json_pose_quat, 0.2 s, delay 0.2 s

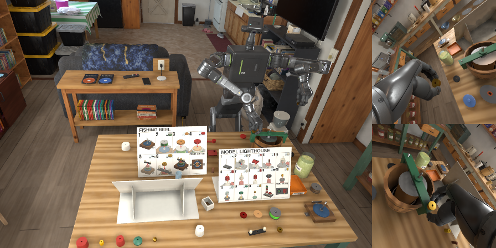R 506 -68 208, 2 0 -100, 85 53 1, 33, tips 15 23 124, 24 70 125, 7 71 126, -10 40 66, -21 39 60. L 422 246 353, 2 0 -100, -100 -5 -2, 19, tips 15 -28 124, 23 -63 125, 6 -62 125, -10 -43 56, -22 -42 51. Base. Camera 1709 -743 1161, -80 15 -58, 14 99 6
{"right": {"position": [0.506, -0.068, 0.208], "rotation": [0.008, 0.484, 0.875, 0.003], "gripper": 0.033, "thumb": [0.015, 0.023, 0.124], "index": [0.024, 0.070, 0.125], "middle": [0.007, 0.071, 0.126], "ring": [-0.010, 0.040, 0.066], "little": [-0.021, 0.039, 0.060]}, "left": {"position": [0.422, 0.246, 0.353], "rotation": [0.008, -0.725, 0.688, -0.005], "gripper": 0.019, "thumb": [0.015, -0.028, 0.124], "index": [0.023, -0.063, 0.125], "middle": [0.006, -0.062, 0.125], "ring": [-0.010, -0.043, 0.056], "little": [-0.022, -0.042, 0.051]}, "base": [0.000, 0.000, 0.000]}

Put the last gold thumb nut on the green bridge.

{"right": {"position": [0.508, -0.067, 0.208], "rotation": [0.004, 0.278, 0.961, 0.004], "thumb": [0.015, 0.022, 0.124], "middle": [0.007, 0.071, 0.125]}, "left": {"position": [0.422, 0.247, 0.354], "gripper": 0.004, "thumb": [0.016, -0.042, 0.120], "index": [0.022, -0.055, 0.123], "middle": [0.006, -0.057, 0.123], "little": [-0.022, -0.041, 0.051]}}
